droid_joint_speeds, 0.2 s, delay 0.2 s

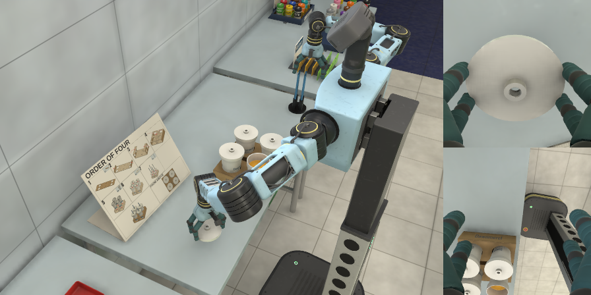R joints 97 103 -88 130 -86 98 16, 317 -397 336, 0 0 -100, -98 -19 0, 104, tips 18 -60 131, 19 60 131, -19 60 131, -19 -60 131. L joints 76 80 -116 114 -112 55 104, 341 361 84, 0 1 -100, 46 89 1, 87, tips 19 50 131, 19 -54 131, -19 -54 131, -19 50 131. Torso joints 848. Base. Camera -219 1170 1325, 39 -64 -66, -85 -53 0

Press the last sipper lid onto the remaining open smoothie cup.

[0.00, 0.00, 0.01, 0.00, 0.01, 0.01, 0.00, 0.07, 0.000, 0.000, 0.000, 0.000, 0.000, 0.000, 0.000, 0.000, 0.000, 0.000, 0.000, 0.000, 0.30, -0.44, -0.02, 0.29, 0.13, 0.30, 0.45, 0.35, 0.000, 0.000, 0.000, 0.000, 0.000, 0.000, 0.000, 0.000, 0.000, 0.000, 0.000, 0.000, -0.003, 0.000, 0.000, 0.00]
